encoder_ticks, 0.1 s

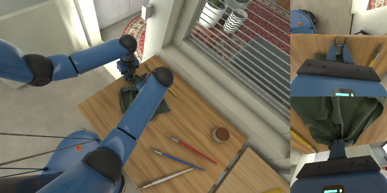R joints -19 21 73 23 -87 -71, 538 34 69, -1 41 -91, -100 0 1, 2. L joints -8 21 69 0 -90 -90, 555 150 18, 0 0 -100, 99 -14 0, 21. Torso joints 724. Base. Camera 293 -200 679, 35 27 -90, 76 -65 9
1832,2292,2880,2309,1057,1246,2,1959,2283,2831,2048,1028,1019,21,724,0,0,2048

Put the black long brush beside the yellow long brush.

1834,2291,2884,2310,1054,1245,4,1967,2283,2833,2048,1027,1011,11,724,0,0,2048
